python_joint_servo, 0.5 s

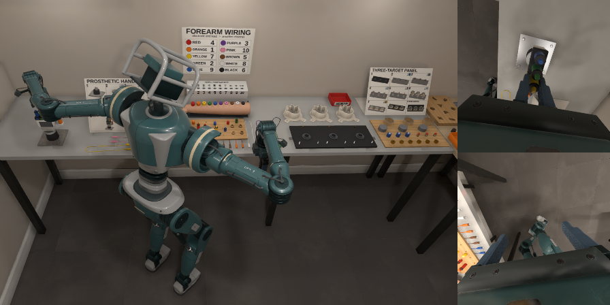R joints 108 91 -102 136 -86 95 -90, 290 -343 1023, 0 0 -100, -71 -70 0, 110. L joints 93 138 -92 69 -92 89 -118, -77 738 979, 0 0 -100, 76 65 0, 17. Torso joints 431. Base. Camera -681 -781 2120, 60 38 -71, 58 -81 6
right.servo_j([1.882, 1.592, -1.777, 2.370, -1.502, 1.649, -1.568])
right.gripper.move(0.110)
left.servo_j([1.619, 2.406, -1.613, 1.203, -1.602, 1.552, -2.068])
left.gripper.move(0.017)
torso.move(0.431)
base.move(0.000, 0.000, 0.000)

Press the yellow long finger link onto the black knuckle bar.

left.servo_j([1.619, 2.405, -1.614, 1.202, -1.601, 1.552, -2.059])
left.gripper.move(0.029)
